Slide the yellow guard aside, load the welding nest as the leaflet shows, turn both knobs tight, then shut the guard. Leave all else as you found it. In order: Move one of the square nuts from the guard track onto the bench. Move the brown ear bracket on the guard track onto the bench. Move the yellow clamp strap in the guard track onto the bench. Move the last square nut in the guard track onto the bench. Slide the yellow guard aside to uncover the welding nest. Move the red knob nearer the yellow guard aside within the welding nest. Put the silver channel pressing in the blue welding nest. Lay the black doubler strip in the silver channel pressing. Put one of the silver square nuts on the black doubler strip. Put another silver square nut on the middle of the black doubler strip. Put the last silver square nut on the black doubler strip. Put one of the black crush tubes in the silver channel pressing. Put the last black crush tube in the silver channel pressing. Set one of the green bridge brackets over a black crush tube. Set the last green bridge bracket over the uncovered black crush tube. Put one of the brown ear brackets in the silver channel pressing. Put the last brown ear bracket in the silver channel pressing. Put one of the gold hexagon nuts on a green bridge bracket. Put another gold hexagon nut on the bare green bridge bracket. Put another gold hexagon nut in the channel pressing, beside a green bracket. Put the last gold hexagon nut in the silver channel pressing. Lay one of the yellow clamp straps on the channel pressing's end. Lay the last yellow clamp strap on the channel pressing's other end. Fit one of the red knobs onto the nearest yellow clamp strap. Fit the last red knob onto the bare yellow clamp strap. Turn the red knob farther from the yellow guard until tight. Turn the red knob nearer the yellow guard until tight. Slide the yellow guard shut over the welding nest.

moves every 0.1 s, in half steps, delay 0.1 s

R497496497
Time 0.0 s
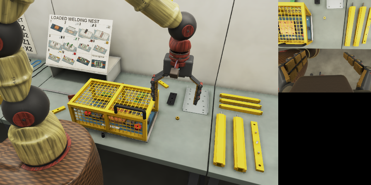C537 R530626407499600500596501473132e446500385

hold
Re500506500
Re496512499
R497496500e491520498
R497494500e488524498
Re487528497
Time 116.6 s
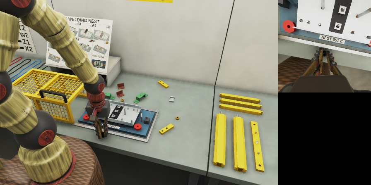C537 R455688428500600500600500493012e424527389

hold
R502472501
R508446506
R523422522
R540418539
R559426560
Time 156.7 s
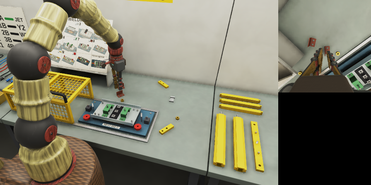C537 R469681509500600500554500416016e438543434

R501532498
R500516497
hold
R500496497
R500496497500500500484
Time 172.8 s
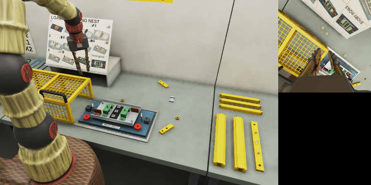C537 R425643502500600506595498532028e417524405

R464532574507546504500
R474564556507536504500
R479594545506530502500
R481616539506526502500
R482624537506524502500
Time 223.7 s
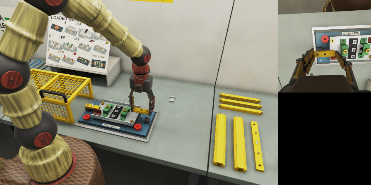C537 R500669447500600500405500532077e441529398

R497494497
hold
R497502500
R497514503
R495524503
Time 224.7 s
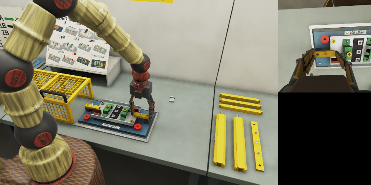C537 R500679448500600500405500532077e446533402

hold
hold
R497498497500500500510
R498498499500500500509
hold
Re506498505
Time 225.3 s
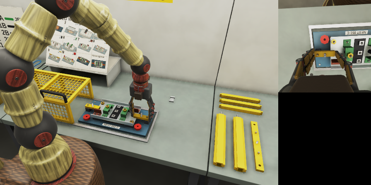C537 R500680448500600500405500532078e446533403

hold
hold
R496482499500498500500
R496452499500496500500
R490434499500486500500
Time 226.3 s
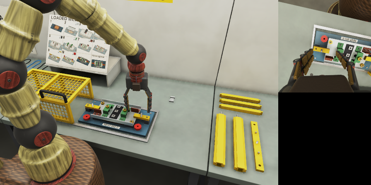C537 R494667448500600500400500496086e436527396

R459494502500428500500
R460494501500430500500
R462494502500430500500
R462496502499430502460
R462496502500428500464
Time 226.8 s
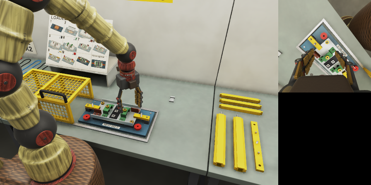C537 R485666449501600500418500443077e432526394

R460496501500428500500
R460496501500428500500
R462498502499430502500
R462498502500430503500
R462498502500430503500
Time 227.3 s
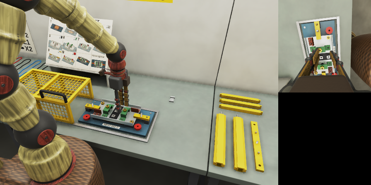C537 R476666450501600500468500405041e427525392

R462496502500428500500
R460498501500428500500
R462498502500428500500
R462498502502428501500
R462498502499428502500
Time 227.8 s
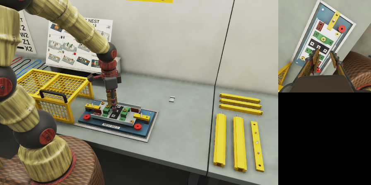C537 R466666451501600500530500405041e423524389

R460498501499430502500
R462496502500430500500
R462498502502428501500
R463498501502428501500
R462500502499430502500
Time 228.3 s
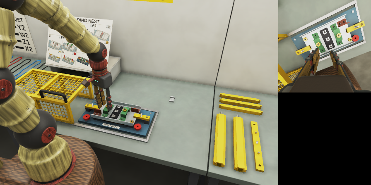C537 R456666452501600500580499440041e420523387

R462500502500430500500
R462500502500428500500
R463500501502428501500
R462500502500428503500
R462502502499428502500
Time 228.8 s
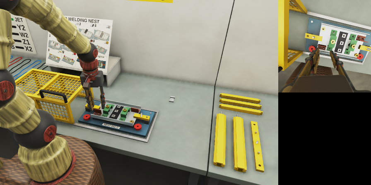C537 R447667453501600500600499499041e418523385

R463502503500428500500
R462504502502430501500
R463504501502430501500
R463508501500430500500
R466512500500434500500
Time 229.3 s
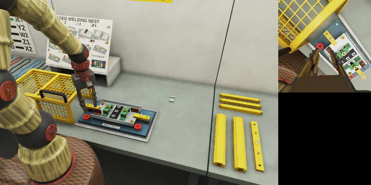C537 R437668454500600500581500558041e417523384

R472524500499446502500
R482536500500462503500
R490536499502478501500
hold
R500502497
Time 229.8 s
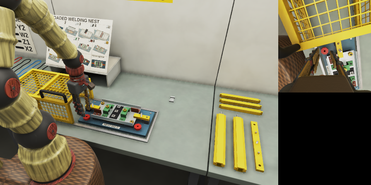C537 R431676454500600500550500587041e417525390

hold
hold
hold
hold
R503498497
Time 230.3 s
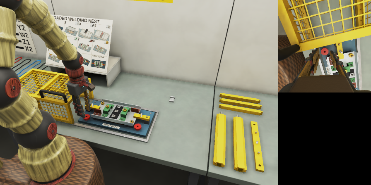C537 R430676454500600500550500587041e417525390

R504498498
R504498498
hold
hold
R504518495
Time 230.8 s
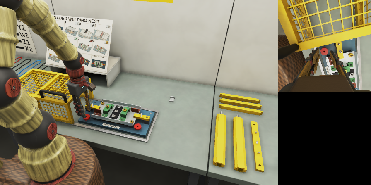C537 R431676454500600500550500587041e417525390

R504538495
R504544495499502502500
R503532500
R503516497
R501504496
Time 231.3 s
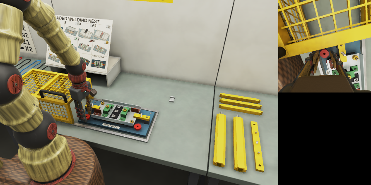C537 R431684454500600499551501586041e419528398

hold
R500498497501500498483
R501498498
hold
hold
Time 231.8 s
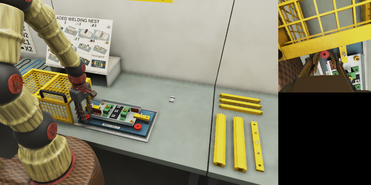C537 R431685454500600500551500586041e419528398

hold
hold
hold
hold
hold
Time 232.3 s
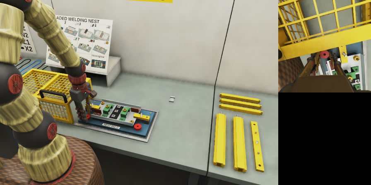C537 R431685454500600500551500586032e419528398

hold
R503468500500494500500
R503438505500488500500
R508418515500472500500
R512426523499456502500
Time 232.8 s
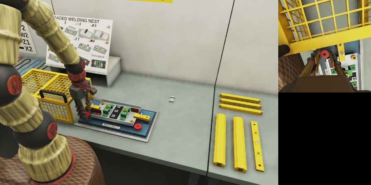C537 R432679455501600500547499588032e418526393

R517446535499442502500
R518470541500434500500
R518486541500430500500
R518494538501432498500
R516498531501444498500
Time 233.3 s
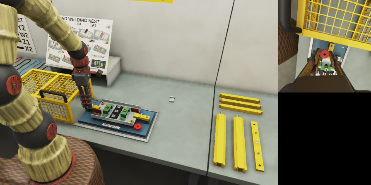C537 R435668463500600500500500600032e418524392

R512502523501456498500
R508500512500474500500
hold
hold
hold
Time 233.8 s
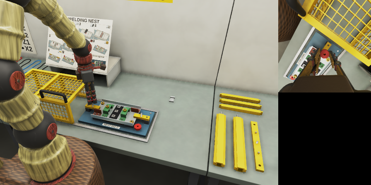C537 R438669469500600499467501595032e420525398

hold
R501506498
R500514500
R500518497
R501516498
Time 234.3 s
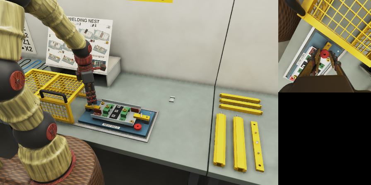C537 R438670468500600499468501595032e420525399

R501518496
R501518498
R501512498
hold
hold
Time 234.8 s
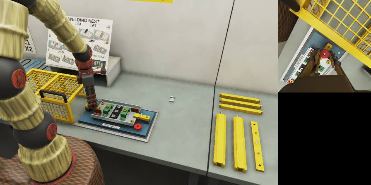C537 R437675469500600500468500595032e421527402

R501500498500546500500
R501500498500592500500
R501500498500618500500
R503500497500620500500
R503500497500622500500
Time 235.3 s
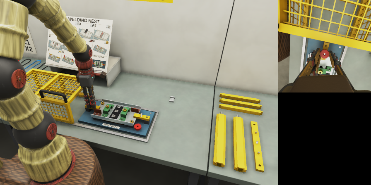C537 R437675469500600499517501599032e421527402

R501500496501622498500
R501500496501622498500
R501500496500620500500
R501500496500620500500
R501500496500622500500
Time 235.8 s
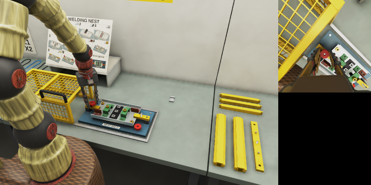C537 R437675469500600499597500525032e421527402

R501500496500622500500
R499500494501622498500
R498500496501620498500
R498500496500620500500
R498500496500622500500
